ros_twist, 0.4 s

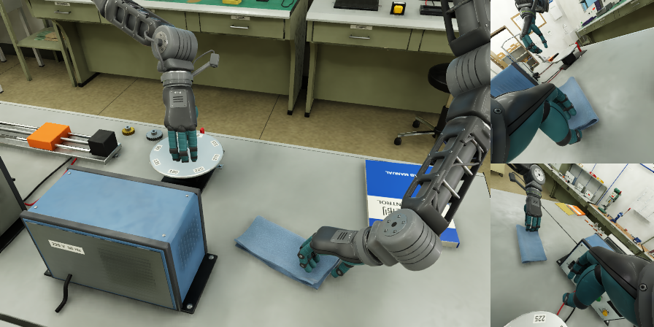R 381 -177 168, 0 0 -100, 92 39 0, 29, tips 15 25 124, 21 69 125, 4 69 125, -12 69 121. L 486 147 25, -5 -12 -99, 31 94 -13, 30, tips 15 -24 124, 21 -69 125, 4 -69 125, -13 -70 122. Base. Camera 1004 160 680, -74 -25 -62, -31 95 -2

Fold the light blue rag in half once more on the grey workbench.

right_twist: {linear: {x: 0.000, y: 0.000, z: 0.000}, angular: {x: 0.00, y: 0.00, z: 0.00}}
right_gripper: {position: 0.029}
right_thumb: {thumb_x: 0.000, thumb_y: 0.000, thumb_z: 0.000}
right_index: {index_x: 0.000, index_y: 0.000, index_z: 0.000}
right_middle: {middle_x: 0.000, middle_y: 0.000, middle_z: 0.000}
right_ring: {ring_x: 0.000, ring_y: 0.000, ring_z: 0.000}
left_twist: {linear: {x: -0.001, y: -0.003, z: -0.021}, angular: {x: 0.00, y: 0.00, z: 0.00}}
left_gripper: {position: 0.029}
left_thumb: {thumb_x: 0.000, thumb_y: 0.000, thumb_z: 0.000}
left_index: {index_x: 0.003, index_y: 0.002, index_z: 0.003}
left_middle: {middle_x: 0.000, middle_y: 0.000, middle_z: 0.000}
left_ring: {ring_x: 0.000, ring_y: 0.000, ring_z: 0.000}
cmd_vel: {linear: {x: 0.000, y: 0.000}, angular: {z: 0.000}}
